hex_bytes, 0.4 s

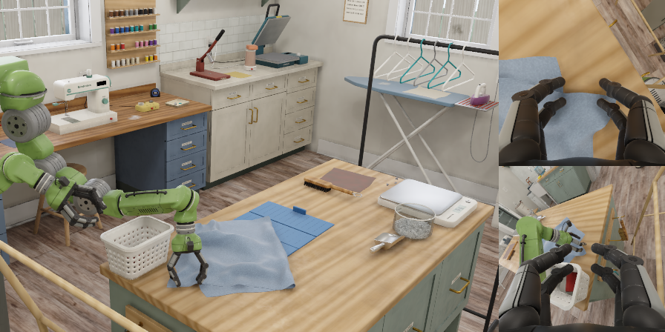R -402 746 1490, 85 53 -1, -31 48 -82, 28, tips 19 -22 146, 18 22 147, -18 22 147, -18 -22 147. L -145 994 1557, 9 95 -30, -97 2 -24, 50, tips 18 33 147, 18 -33 147, -18 -33 147, -18 33 146. Camera 1924, 2 36 93, 100 -5 0

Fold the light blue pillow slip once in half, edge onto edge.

800800800800800800C698008008008008008008008008008008008007EF82A8667EF8067F09AE800800800800800800800800800800800800
